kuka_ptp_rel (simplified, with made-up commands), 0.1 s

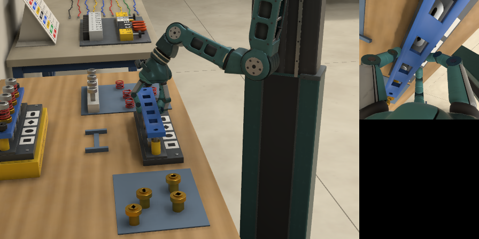R joints 96 -1 109 24 -75 143, 87 -353 943, 1 -1 -100, -52 86 -2, 49, tips 0 -50 153, 21 12 149, -21 12 149. Torso joints 832. Base. Camera 1592 364 1627, -84 -36 -40, -38 92 -1

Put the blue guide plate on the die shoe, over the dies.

PTP_REL {A1 -0.01, A2 -0.01, A3 -0.49, A4 0.05, A5 0.45, A6 -0.20}
GRIP(34.8)
